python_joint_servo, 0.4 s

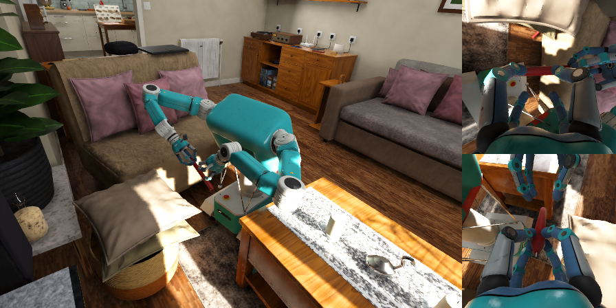R joints 122 77 -95 129 -43 33 -92, 409 -75 594, -20 76 -62, 70 -33 -63, 15, tips 0 -14 121, 14 0 122, 0 14 122, -14 0 122. L joints 99 63 -58 138 -95 58 59, 402 23 591, 4 -62 -78, 75 -50 44, 55, tips 0 34 124, 34 0 123, 0 -34 124, -34 0 123. Torso joints 7. Base. Camera 1027 737 1271, -63 -58 -52, -70 71 6
right.servo_j([2.134, 1.339, -1.656, 2.259, -0.749, 0.572, -1.597])
right.gripper.move(0.015)
right.move_thumb(0.000, -0.014, 0.121)
right.move_index(0.014, 0.000, 0.122)
right.move_middle(0.000, 0.014, 0.122)
right.move_ring(-0.014, 0.000, 0.122)
left.servo_j([1.728, 1.091, -1.005, 2.403, -1.649, 1.017, 1.023])
left.gripper.move(0.055)
left.move_thumb(0.000, 0.034, 0.124)
left.move_index(0.034, 0.000, 0.123)
left.move_middle(0.000, -0.034, 0.124)
left.move_ring(-0.034, 0.000, 0.123)
torso.move(0.007)
base.move(0.000, 0.000, 0.000)

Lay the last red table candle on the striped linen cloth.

right.servo_j([2.135, 1.341, -1.655, 2.260, -0.748, 0.573, -1.597])
right.gripper.move(0.000)
right.move_thumb(-0.001, 0.006, 0.108)
right.move_index(-0.013, -0.005, 0.103)
right.move_middle(-0.003, -0.010, 0.105)
right.move_ring(0.015, -0.004, 0.102)
left.servo_j([1.727, 0.950, -1.115, 2.394, -1.906, 1.030, 1.229])
left.gripper.move(0.051)
left.move_thumb(0.000, 0.031, 0.124)
left.move_index(0.032, 0.000, 0.123)
left.move_middle(0.000, -0.031, 0.124)
left.move_ring(-0.032, 0.000, 0.123)
